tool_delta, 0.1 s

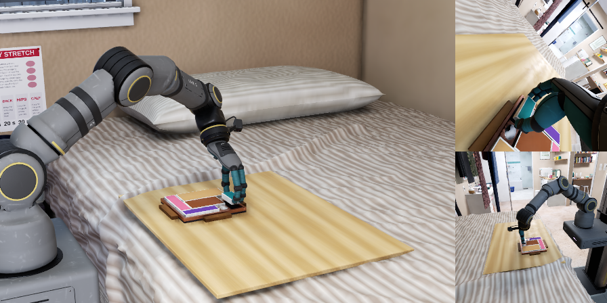R 1 504 1454, 1 100 0, 43 0 -90, 47, tips 13 10 104, 18 69 105, 3 70 105. Base. Camera 546, 0 27 96, 100 2 0

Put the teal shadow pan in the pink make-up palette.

R500500507500500501485t501512499i500493499m500496499 B500500500
